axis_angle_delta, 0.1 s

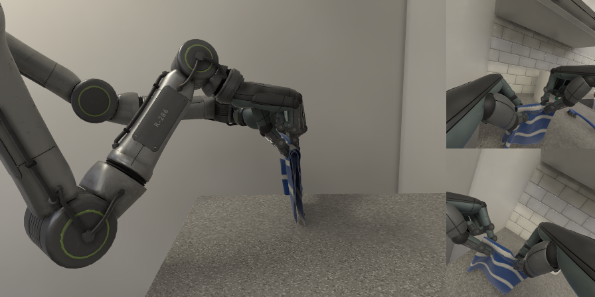R 626 -297 156, 34 -11 -93, 74 -58 34, 0, tips 17 45 149, 20 62 150, 8 54 74, -12 51 66, -26 50 60. L 679 -238 146, -41 -71 -57, -66 66 -36, 0, tips 18 -45 149, 20 -62 150, 7 -53 75, -12 -51 67, -26 -50 61. Camera 68 -789 309, 61 77 -20, 78 -63 -5

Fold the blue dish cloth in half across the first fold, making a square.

right position: 0.0 0.0 0.0; thumb: 0.3 2.9 -1.2; index: 0.4 -2.7 -1.1; middle: 0.0 0.0 0.0; ring: 0.0 0.0 0.0; little: 0.0 0.0 0.0
left position: 0.0 0.0 0.0; gripper: 0.0; thumb: 0.3 -2.7 -1.1; index: 0.5 2.5 -1.2; middle: 0.0 0.0 0.0; ring: 0.0 0.0 0.0; little: 0.1 0.1 0.0
